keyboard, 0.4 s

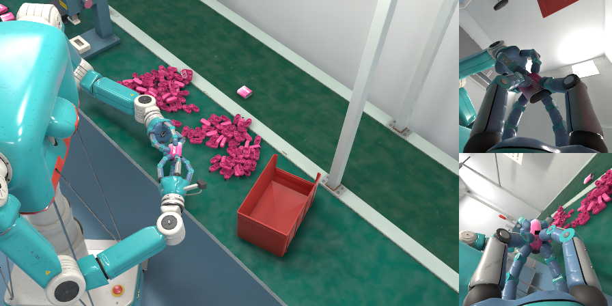R -109 1211 969, 0 -9 100, -27 96 8, 16, tips 0 -11 119, 16 0 121, 0 18 123, -16 0 123. L -117 1212 1009, 47 -17 -87, 86 30 41, 21, tips 0 16 120, 17 0 122, 0 -19 122, -18 0 122. Camera 1376, 3 77 63, 100 -3 0

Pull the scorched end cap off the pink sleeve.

R> d5 r3 w4 z6 thumb 0 -19 9 index 30 0 18 middle 0 34 22 ring -33 0 21 L> x15 thumb 0 1 0 ring 0 0 -1
